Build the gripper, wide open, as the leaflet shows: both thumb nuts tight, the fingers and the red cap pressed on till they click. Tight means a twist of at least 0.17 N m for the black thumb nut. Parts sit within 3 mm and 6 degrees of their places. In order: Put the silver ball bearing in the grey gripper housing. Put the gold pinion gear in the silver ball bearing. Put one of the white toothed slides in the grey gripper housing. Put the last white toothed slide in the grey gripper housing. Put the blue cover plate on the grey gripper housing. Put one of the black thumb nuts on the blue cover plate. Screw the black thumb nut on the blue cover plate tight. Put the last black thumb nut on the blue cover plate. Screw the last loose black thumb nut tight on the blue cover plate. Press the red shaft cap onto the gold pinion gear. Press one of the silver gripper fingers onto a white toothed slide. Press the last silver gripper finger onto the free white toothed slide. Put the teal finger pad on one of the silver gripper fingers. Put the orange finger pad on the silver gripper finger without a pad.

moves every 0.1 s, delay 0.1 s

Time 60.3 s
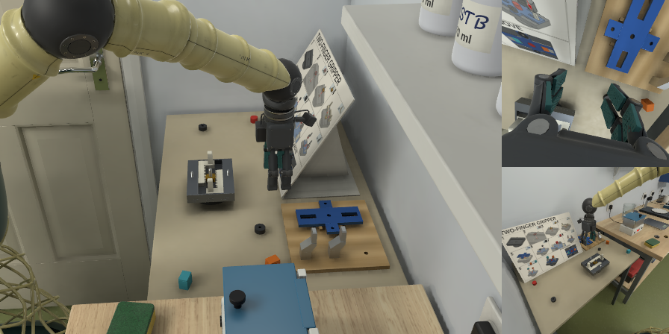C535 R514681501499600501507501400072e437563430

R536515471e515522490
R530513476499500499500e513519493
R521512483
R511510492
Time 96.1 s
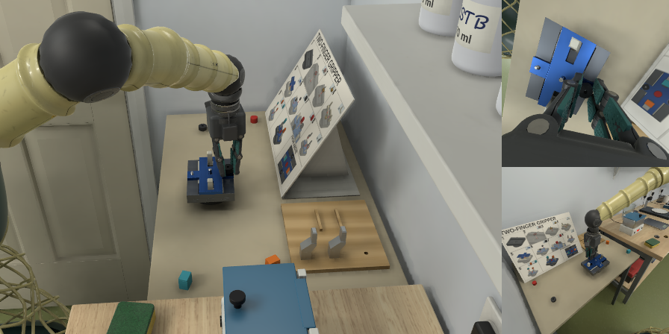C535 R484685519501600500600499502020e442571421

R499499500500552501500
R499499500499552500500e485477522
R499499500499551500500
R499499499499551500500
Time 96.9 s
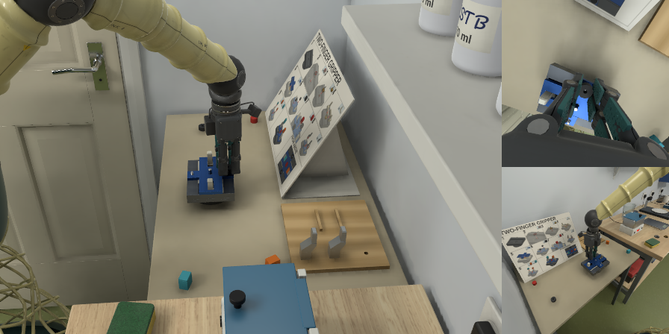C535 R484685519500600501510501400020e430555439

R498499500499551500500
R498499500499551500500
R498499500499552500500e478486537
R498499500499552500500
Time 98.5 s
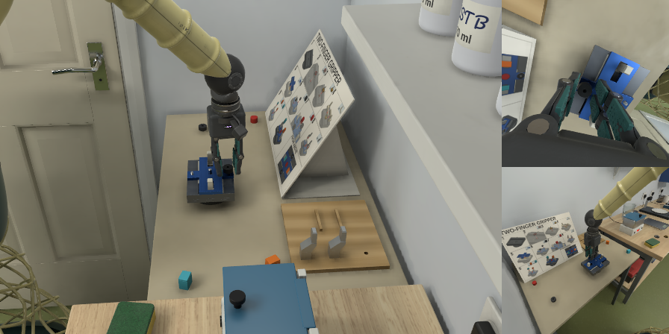C535 R484685519500600500402500478030e413543469

R500500500500456500500
R500500500500450500500e520509464
R500500501500450500500
R499500501500450500500e521513464
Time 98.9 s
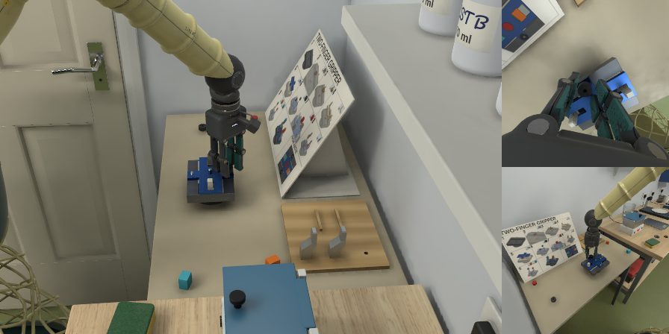C535 R484685519500600500441500419030e421547455

R499500500500450500500
R500500500500450500500
R500500500500450500500e519518467
R499500500500450500500
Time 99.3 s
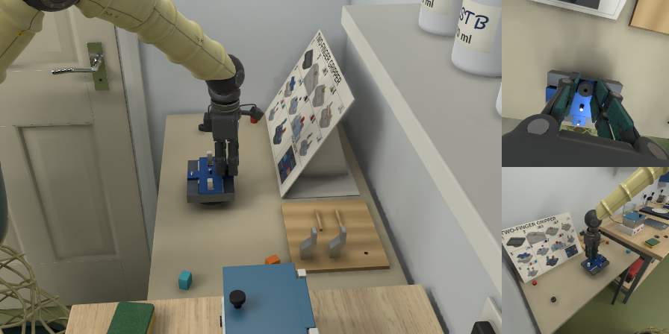C535 R483685519500600499515499401030e430554440

R500500500500450500500
R500500500500450500500e518522472
R500500501500451500500
R500500500500450501500
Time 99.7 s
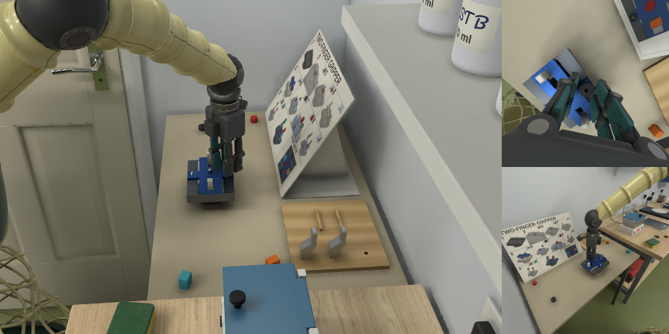C535 R484685519500600500579499439030e437563429

R500500500500450501500e515524478
R500500501500450500500
R500501500500450500500e512523481
R499500500500450500500
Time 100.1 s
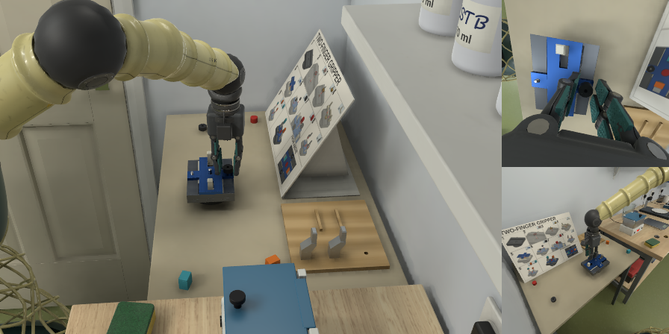C535 R484684519500600500599500512030e443573420

R500500500500450500500e510521484
R500500501500450500500
R500501501500450500500e509521488
R500501500500450500500
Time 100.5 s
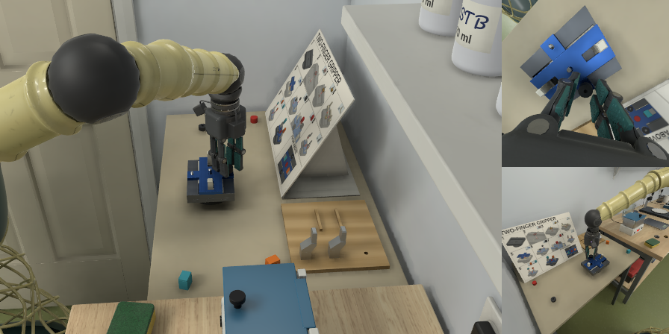C535 R484685519501600500563500578030e447582414

R499500500500450501500e508519489
R499499501500450500500
R500500500500458500500e505515492
R500500500500478500500
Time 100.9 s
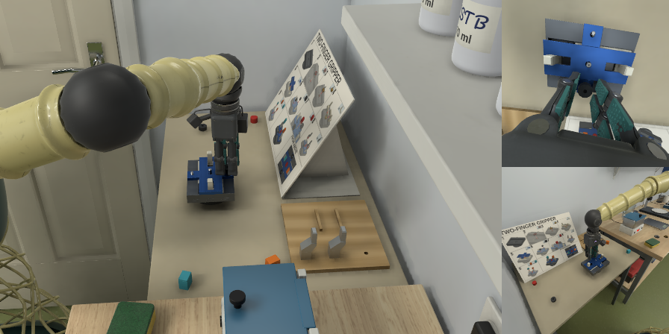C535 R484684519500600500496500600030e450589410

hold
hold
R499499501500500500470
hold
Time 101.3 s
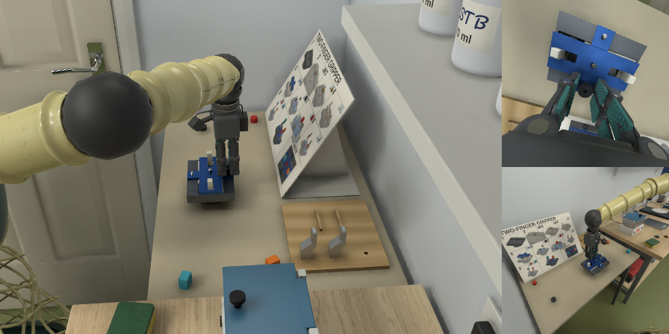C535 R484684519500600500490500599026e450590410

hold
hold
R500500501500509500500
R500500501500529500500
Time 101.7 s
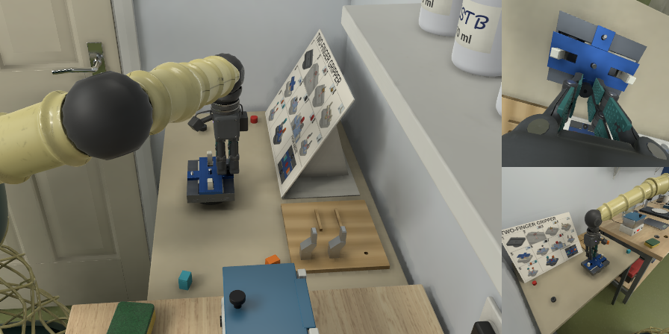C535 R484684519500600500495500600020e450589410

R499501500500544500500e495486506
R499501500500550500500
R499501500500552500500e493482510
R499501500500552500500
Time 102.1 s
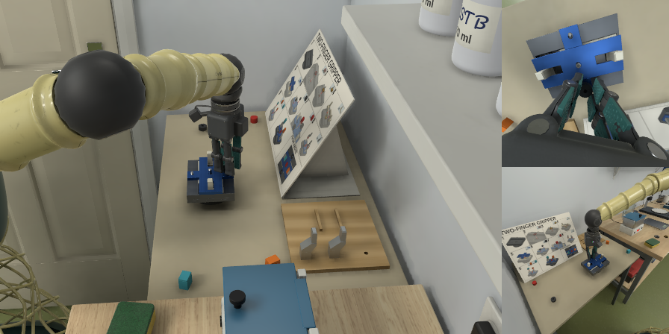C535 R484685519500600500563500578020e447582414

R499500500500551500500e492481512
R499500500500551500500
R499500500500551500500e490479515
R499499500499551500500
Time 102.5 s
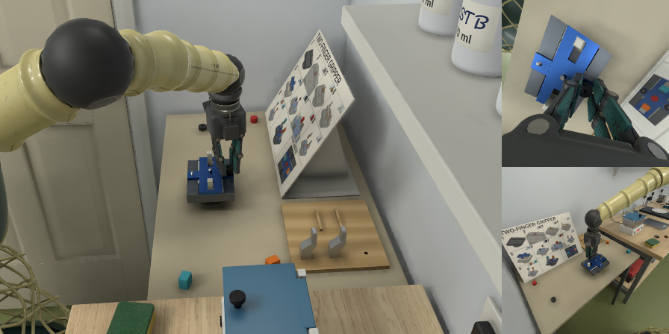C535 R484685519500600501599499510020e443573419

R499499500499551501500e488478519
R498499500500551501500
R498500500500551500500e485478522
R498499500499551500500
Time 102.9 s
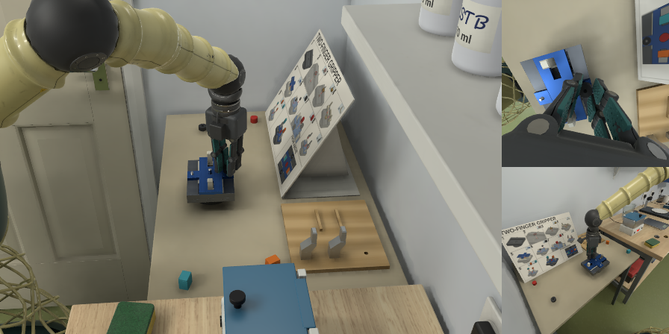C535 R484685519500600501577500437020e437563428

R498499500499551501500e484478527
R498500500499551501500
R498500500499551500500e482480530
R498500501499551500500
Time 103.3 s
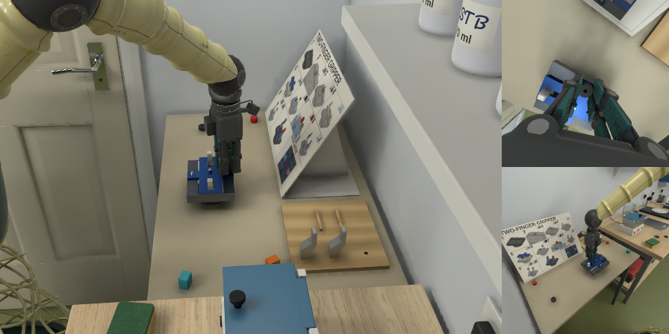C535 R484685519500600500510500400020e430554440

R498500501499551500500
R498499501499551500500e480483535
R498499501499551500500
R498499500500551501500
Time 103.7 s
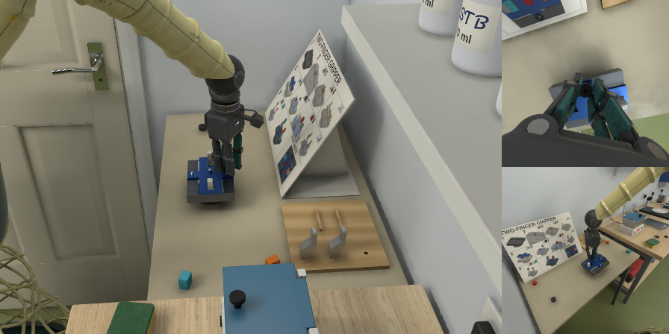C535 R484685519500600500444500417020e423548451

R498499501500551500500e479490536
R498499501499551500500
R498499501499543500500
R498499501499523500500
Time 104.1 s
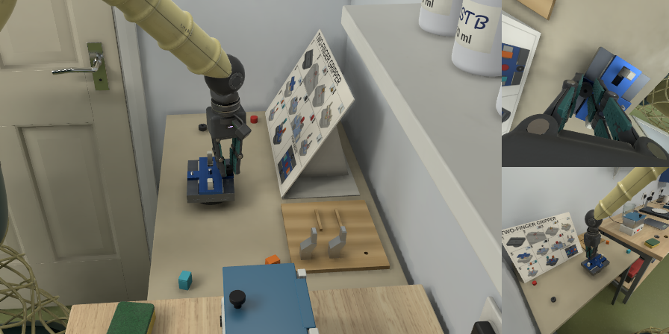C535 R484685519500600501402500480020e414544466

hold
hold
R499499501500499500514
R499499501500499501510
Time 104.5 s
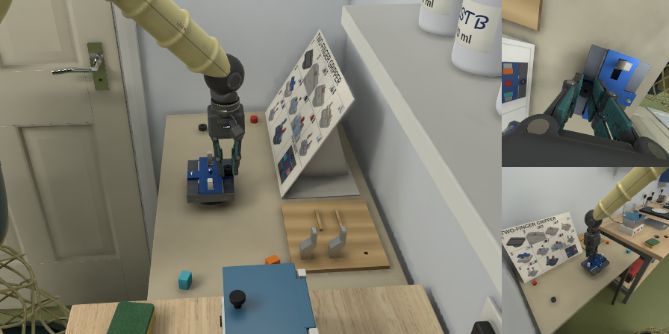C535 R484685519500600500400500492020e411543472

hold
hold
R499500500500498500500
R499500500500482500500
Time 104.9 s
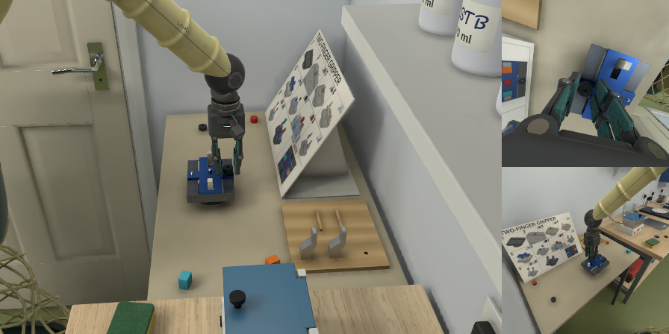C535 R484685519500600500400500491030e412543472

R500500500500461500500e517504470
R501501499500450500500
R500501499501448500500e522510461
R499500501500448500500
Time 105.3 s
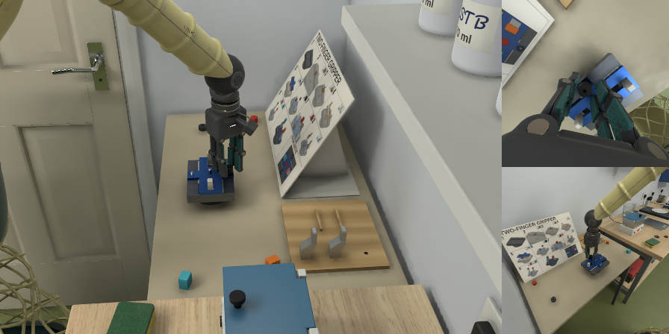C535 R484685519500600500429500429030e420546457

R500499501500448500500e522515463
R501500500500448500500
R501501499500449500500e521519466
R499500500500448500500
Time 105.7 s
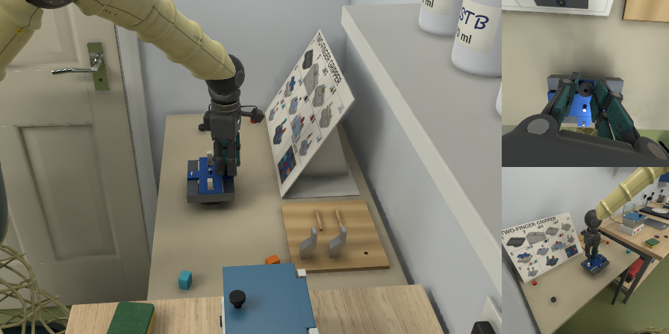C535 R484685519500600500501500400030e429553442

R499499501500448500500
R500500500500449500500e519523471
R500500500500449501500
R500501500500448501500
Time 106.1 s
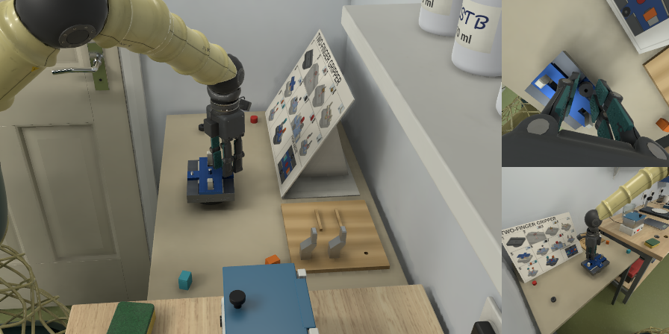C535 R484684519500600500573500431030e437563429

R500501501500449500500e514523479
R499500501500466500500
R500500500
R500500500500498500500
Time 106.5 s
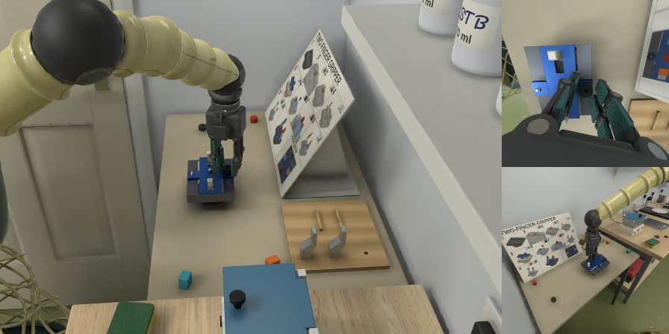C535 R484685519500600500597500475030e441569423

R499500501500500500470
hold
hold
hold
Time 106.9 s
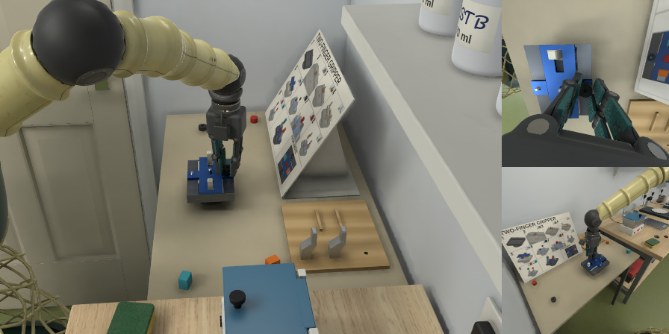C535 R484685519500600500597500476021e441569423

R499499500500502500500
R499499500500518500500e496493505
R499500501500538500500
R499499501500548500500e486479520
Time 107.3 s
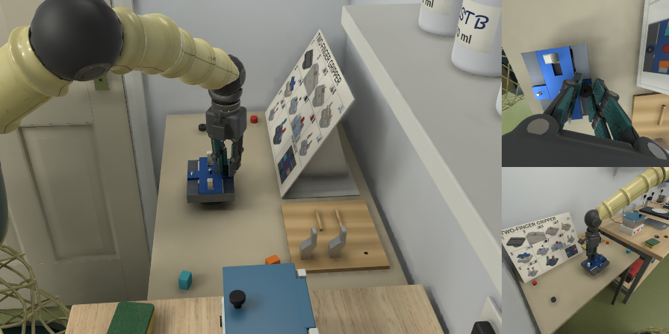C535 R484685519500600500586500449021e439566426

R498499501500550500500
R498499501500550500500e484478525
R498499500499551500500
R498499500499551500500e482479530
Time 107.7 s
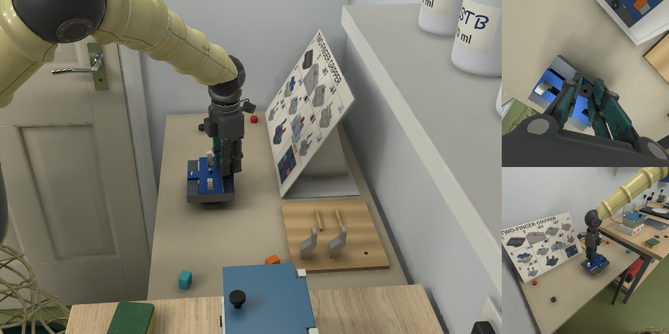C535 R484685519500600500536500407021e434559433

R498499501499551500500
R498499501500552501500
R498499501500551500500e480484533
R500500501500484499500
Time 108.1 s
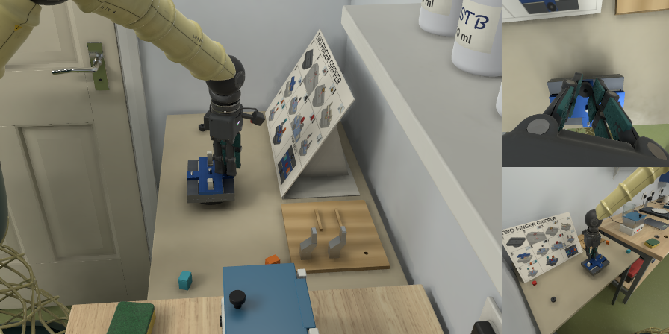C535 R484685519500600500453501412022e424549450

R500500500500463500500
R500499500
hold
hold
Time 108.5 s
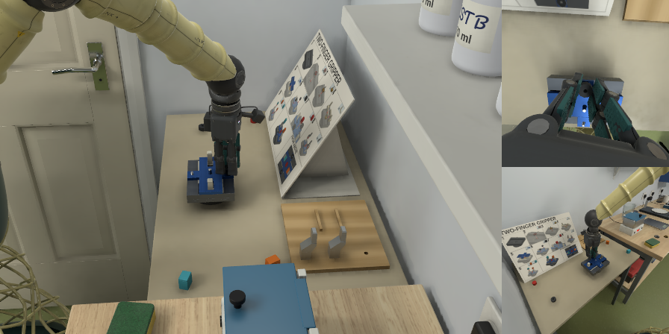C535 R484685519500600500482500402022e427551444

R499500501500499500515
R499500501500500500509
hold
R500499500
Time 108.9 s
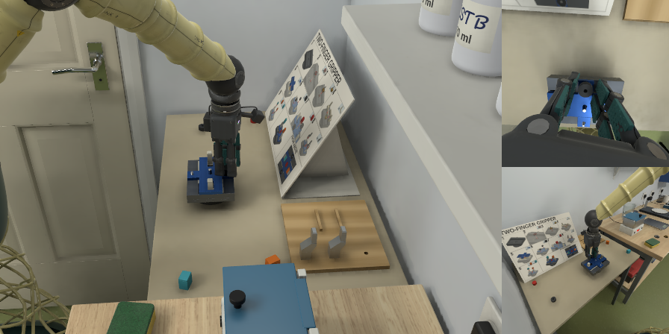C535 R484685519500600500482500402031e427551445

hold
hold
hold
R499494502500499500500
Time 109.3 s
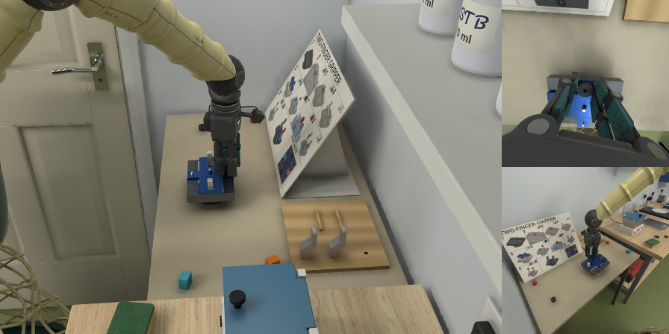C535 R484685519500600500482500402031e427551444

R499488505500497500511
R496487514500492500500
R492489525500486500500
R489489537500479500500e506506511
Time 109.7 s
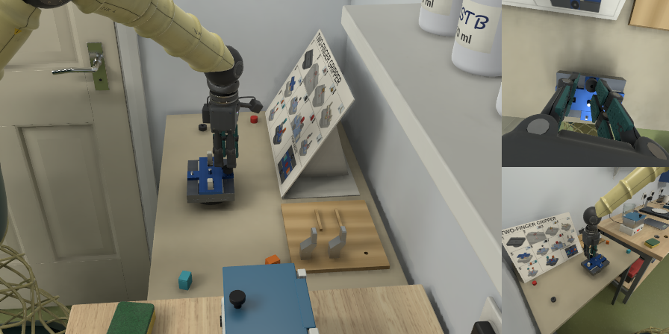C535 R482680525500600501495501400031e426551446

R488487545499473500500e508509514
R487488549500471500500e509511519
R485491552500471500500e509513522
R484495552500470500500e510516524
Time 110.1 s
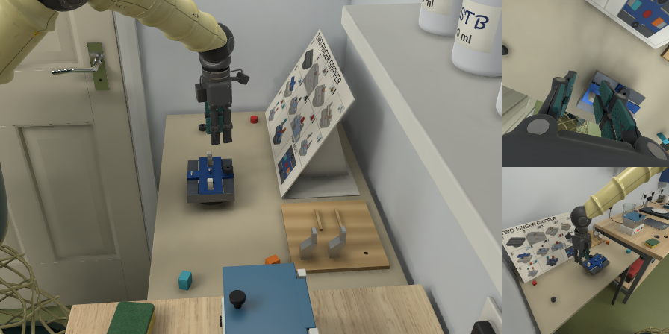C535 R476675546500600500537500407042e430555454

R485498550501470500500e511518525
R486499550501470500500e510519527
R486501550501471500500e510521530
R486514548501472500500e511525531
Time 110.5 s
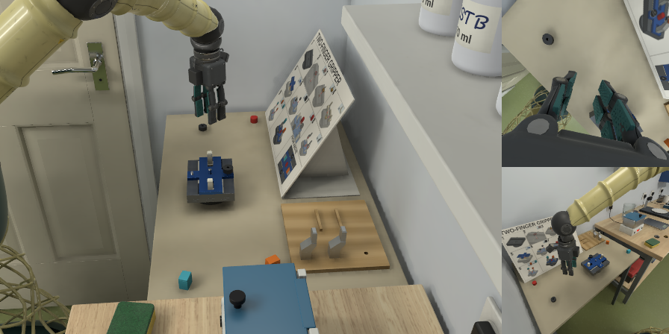C535 R470674569500600500575500433042e435564467

R487527543500474499500e512529533
R489533541501476499500
R489532540501478500500
R491527533501482500500
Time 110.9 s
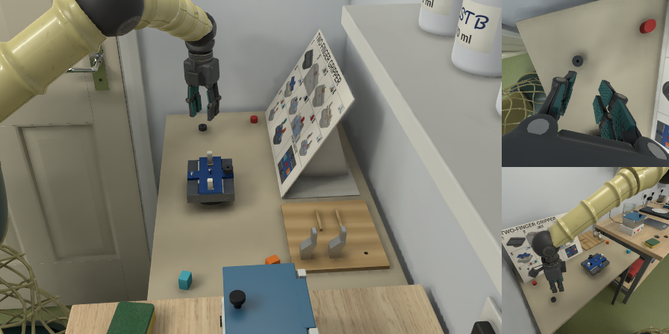C535 R465687588500600500594500466042e439578482

R493522523501487499500
R496516511501493499500
R498511503e504509503
R500506500e504506499
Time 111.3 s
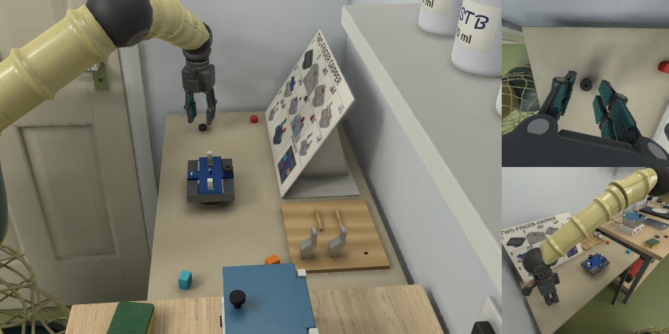C535 R463694594501600500598500479042e440583488

R500502499500500500500e501502499
Re500500500
R500499500
hold
